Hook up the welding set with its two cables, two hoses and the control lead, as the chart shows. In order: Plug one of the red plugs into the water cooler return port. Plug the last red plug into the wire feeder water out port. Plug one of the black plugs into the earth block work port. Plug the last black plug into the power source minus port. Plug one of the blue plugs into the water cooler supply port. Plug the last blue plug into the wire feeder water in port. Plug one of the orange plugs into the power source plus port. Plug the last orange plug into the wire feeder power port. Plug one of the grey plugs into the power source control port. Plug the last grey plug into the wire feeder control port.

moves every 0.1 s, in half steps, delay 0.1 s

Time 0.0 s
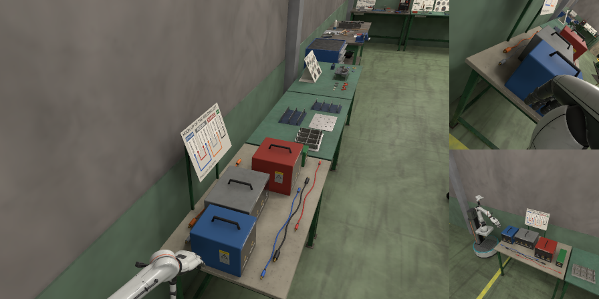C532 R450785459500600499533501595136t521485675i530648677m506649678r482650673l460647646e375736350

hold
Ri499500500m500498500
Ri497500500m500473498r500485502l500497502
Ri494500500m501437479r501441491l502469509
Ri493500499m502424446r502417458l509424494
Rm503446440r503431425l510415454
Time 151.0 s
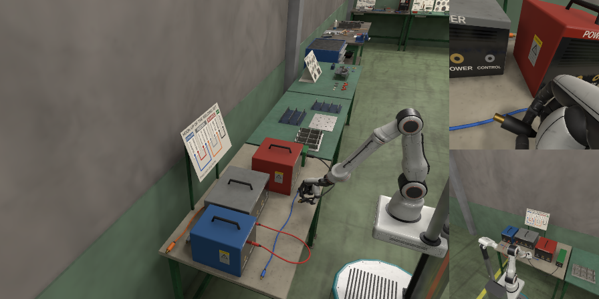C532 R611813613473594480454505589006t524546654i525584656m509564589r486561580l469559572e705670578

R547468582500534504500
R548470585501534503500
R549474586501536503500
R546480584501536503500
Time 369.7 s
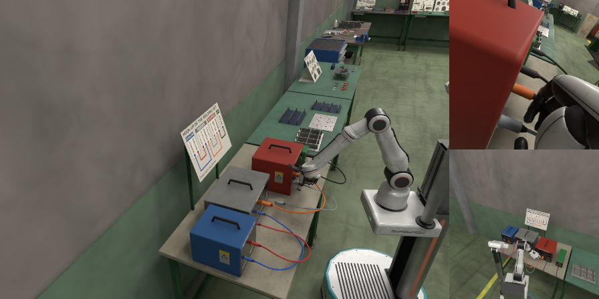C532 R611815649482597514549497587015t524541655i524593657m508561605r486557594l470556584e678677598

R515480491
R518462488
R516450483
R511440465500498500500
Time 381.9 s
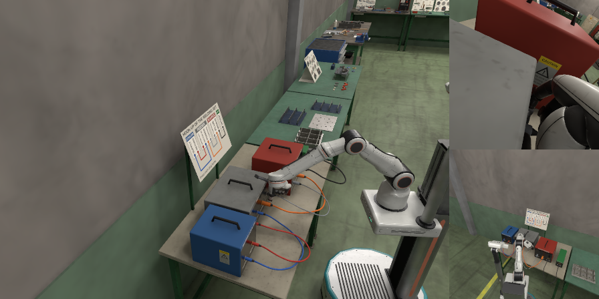C532 R563814624485598512550497587002t522550653i532582657m509565589r486561579l469560572e650701588

R479494504
R480494504
R480494506
R480494504
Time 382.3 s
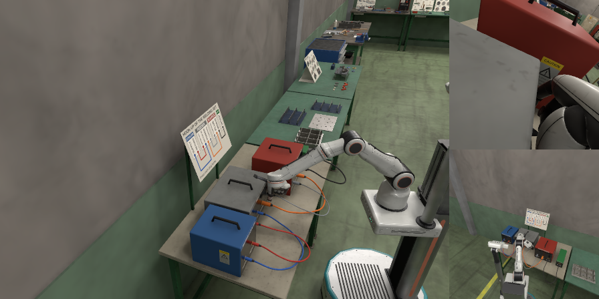C532 R561815625485598512550497587002t521550653i532583657m509565589r486561579l469560572e649702589

hold
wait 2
R486492502
R491492500
hold
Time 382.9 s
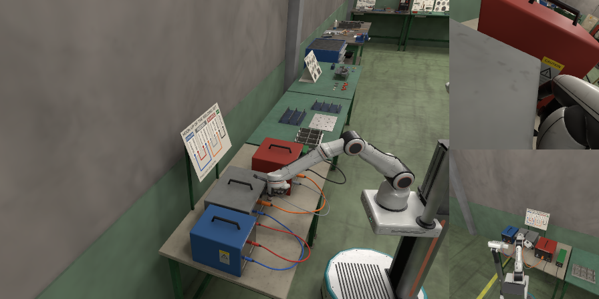C532 R561815625485598512550497587002t520550653i532583657m509565589r486561579l469560572e649703589

R491494500
hold
R494492499
hold
R494494499
hold
R496494498
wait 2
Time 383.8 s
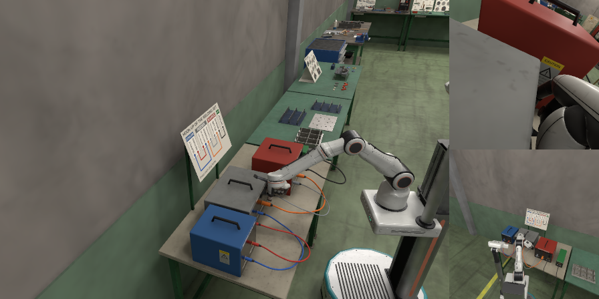C532 R562815624485598512549497587002t521550653i532583657m509565589r486561579l469560572e649702589

R499494497
hold
hold
R499494497
R502494496
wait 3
R502494496
hold
R503494497
R504494495
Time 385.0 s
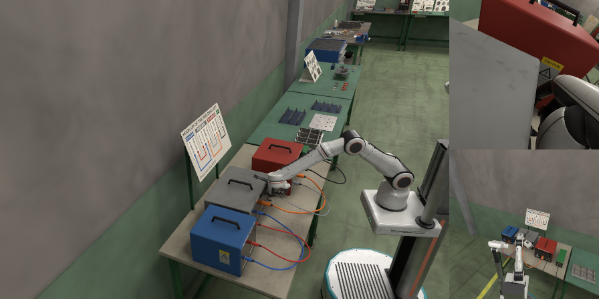C532 R562814624485598512549497587003t522550653i532583657m509565589r486561579l469560572e650701588

Rt504518491
R502498501
R503496499
hold
